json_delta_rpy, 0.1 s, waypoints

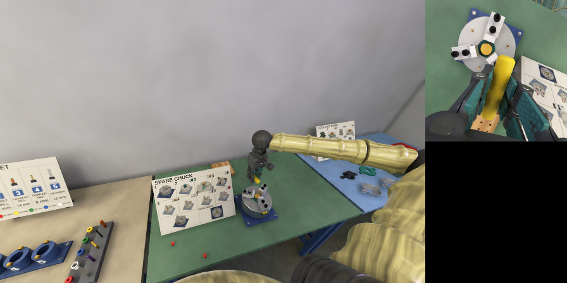R 517 -436 259, 0 1 -100, 4 100 1, 20. Base. Camera 132 -36 834, 76 -33 -57, -40 -92 0

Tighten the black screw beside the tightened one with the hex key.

{"arm": {"position": {"x": -0.3, "y": 0.3, "z": 1.2}, "rotation": {"roll": -0.5, "pitch": 0.1, "yaw": -24.9}, "grip": 0.00}, "base": {"forward": -0.1, "left": 0.1, "turn_left": 0.0}}
